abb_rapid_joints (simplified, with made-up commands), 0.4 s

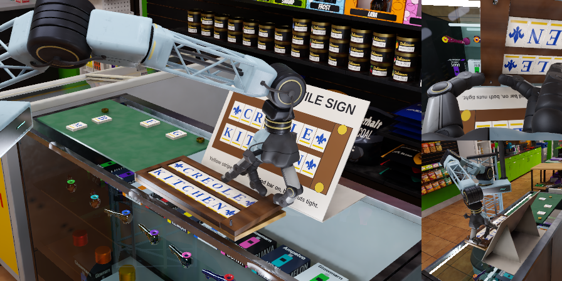R joints 35 63 55 72 -49 71 -115, 866 -88 52, -5 3 -100, -72 69 5, 25, tips 0 -25 158, 30 121 161, 0 23 160, -30 122 160. Torso joints 580. Camera 818 -1238 678, -7 92 -39, 100 8 1
MoveAbsJ [34.7,63.5,55.4,72.3,-49.1,71.4,-115.2], v10, fine, tool0;
g_MoveTo 25.4;
Set_thumb [0.0,-25.4,157.7];
Set_index [30.3,120.8,160.5];
Set_middle [0.0,23.4,160.0];
Set_ring [-30.3,121.6,159.8];
Set_torso [580.4];

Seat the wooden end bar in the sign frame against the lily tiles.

MoveAbsJ [34.7,63.7,55.2,72.6,-49.3,70.8,-115.1], v20, fine, tool0;
g_MoveTo 20.7;
Set_thumb [0.0,-23.6,156.1];
Set_index [30.3,122.2,160.0];
Set_middle [0.0,18.1,157.9];
Set_ring [-30.3,122.2,159.2];
